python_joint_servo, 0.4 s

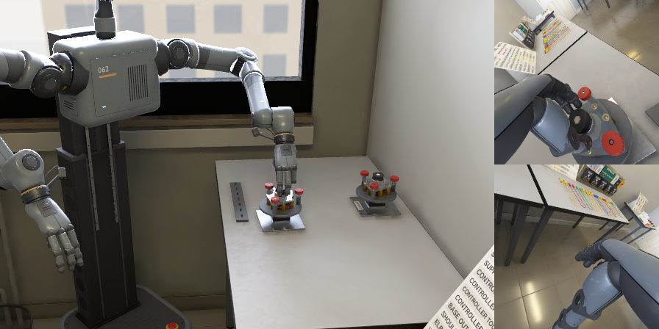R joints -13 117 -35 124 5 -14 104, 443 -405 158, 0 0 -100, 100 0 0, 96, tips 17 -13 122, 29 106 123, 6 107 125, -18 107 121. L joints 12 79 -36 117 70 -36 -1, 515 298 121, 2 0 -100, -78 62 -1, 47, tips 17 -15 123, 26 -78 125, 6 -78 125, -13 -40 66. Torso joints 739. Base. Camera 1541 -894 883, -64 65 -40, 71 71 1
right.servo_j([-0.226, 2.042, -0.616, 2.158, 0.083, -0.244, 1.823])
right.gripper.move(0.096)
right.move_thumb(0.017, -0.013, 0.122)
right.move_index(0.029, 0.106, 0.123)
right.move_middle(0.006, 0.107, 0.125)
right.move_ring(-0.018, 0.107, 0.121)
left.servo_j([0.207, 1.386, -0.622, 2.037, 1.216, -0.626, -0.021])
left.gripper.move(0.047)
left.move_thumb(0.017, -0.015, 0.123)
left.move_index(0.026, -0.078, 0.125)
left.move_middle(0.006, -0.078, 0.125)
left.move_ring(-0.013, -0.040, 0.066)
torso.move(0.739)
base.move(0.000, 0.000, 0.000)

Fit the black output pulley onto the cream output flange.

right.servo_j([-0.224, 2.042, -0.619, 2.157, 0.079, -0.243, 1.826])
right.move_index(0.029, 0.106, 0.124)
left.servo_j([0.208, 1.429, -0.591, 2.075, 1.250, -0.642, -0.004])
left.gripper.move(0.052)
left.move_thumb(0.017, -0.012, 0.124)
left.move_index(0.026, -0.082, 0.125)
left.move_middle(0.006, -0.082, 0.125)
